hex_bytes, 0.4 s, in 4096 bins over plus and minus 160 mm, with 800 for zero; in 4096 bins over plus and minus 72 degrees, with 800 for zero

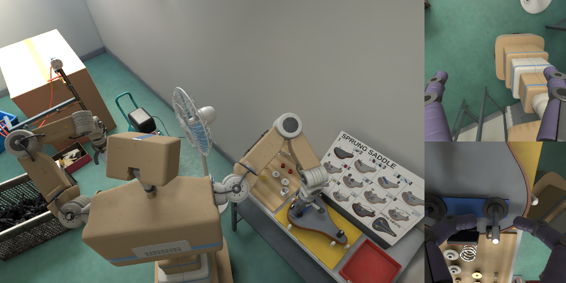R 321 1114 485, 0 100 0, -76 0 -65, 44, tips 0 -31 130, 0 30 131. L -527 939 682, 0 100 0, 99 0 13, 126, tips 0 75 146, 0 -74 147. Base. Camera 1203, -5 77 63, 100 7 0

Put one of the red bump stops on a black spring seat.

5465487677FE7FF87ABBB80084C7F38007C98018017FF801800800800000800800800800800800800800800
